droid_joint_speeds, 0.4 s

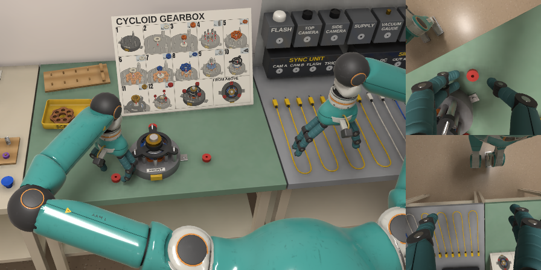R joints 139 66 -47 117 131 -115 7, 346 -136 205, 0 0 -100, 0 100 0, 126, tips 0 -75 146, 12 74 147, -12 74 147. L joints 141 106 -97 112 -74 92 96, 458 386 39, 1 0 -100, 48 88 1, 49, tips 0 34 145, 12 -32 147, -12 -33 147. Torso joints 279. Base. Camera -420 301 1081, 68 -12 -72, -13 -99 4

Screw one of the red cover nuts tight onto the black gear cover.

[0.00, 0.00, 0.00, 0.00, 0.00, 0.00, 0.00, 0.00, 0.000, 0.000, 0.000, 0.000, 0.000, 0.000, 0.000, 0.000, 0.000, -0.08, 0.00, -0.03, 0.04, -0.04, -0.09, 0.01, 0.61, 0.000, 0.000, 0.000, 0.000, 0.000, 0.000, 0.000, 0.000, 0.000, 0.000, 0.000, 0.000, 0.000]
